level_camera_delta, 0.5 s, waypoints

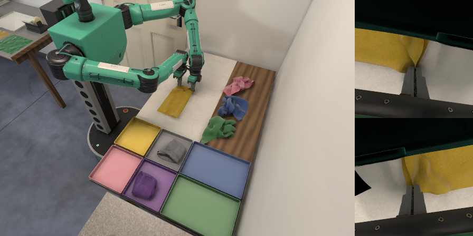R 16 982 1065, -3 100 -8, -45 -8 -89, 2. L 105 983 1017, -4 100 -8, 45 9 89, 2. Base. Camera 1013, 0 79 61, 100 0 0

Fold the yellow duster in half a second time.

R496479490505500498499 L495479490505500498503 B500500500
